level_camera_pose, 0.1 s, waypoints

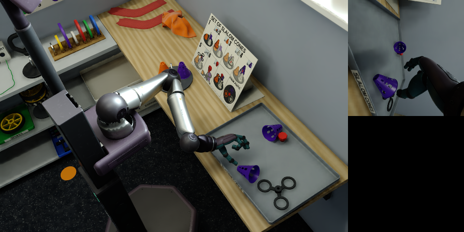R 64 1320 877, 62 69 -37, 61 -12 79, 67, tips 15 6 125, 24 88 125, 7 88 125, -10 40 66, -21 39 60. Base. Camera 1434, -12 76 64, 99 16 0
R516830469562569463561488579067t500500500i500500500m500500500r500500500l500500500 B500500500

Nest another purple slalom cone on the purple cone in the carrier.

R517836468562569463561488578067l501500499
